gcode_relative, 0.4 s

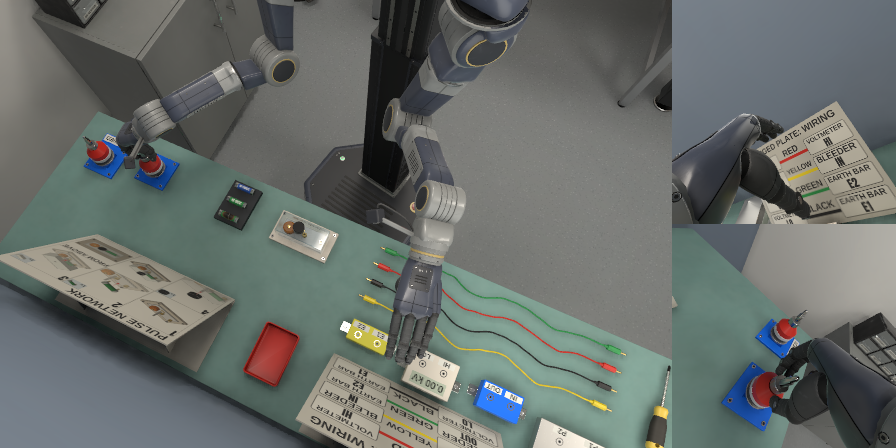R 499 -395 96, -1 0 -100, 30 -96 -1, 29, tips 15 24 124, 24 68 126, 6 69 126, -10 41 59, -22 41 53. L 505 382 323, 46 19 -87, -80 -33 -50, 96, tips 15 12 123, 21 -106 124, 4 -106 125, -13 -107 122, -28 -104 102. Base. Camera 655 374 1181, -26 -22 -94, -60 80 -2

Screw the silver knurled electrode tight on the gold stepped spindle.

T1 G91 G1 X0.4 Y0.4 Z0.1 A0.2 B0.1 C41.1 S27.8
T1 M100 (thumb) -0.1 1.2 -0.1
T1 M100 (middle) 0.0 -1.3 -0.5
T1 M100 (ring) 0.1 0.2 4.1
T1 M100 (little) 0.0 -0.5 3.0
T2 G91 G1 X0.2 Y-0.3 Z-0.1
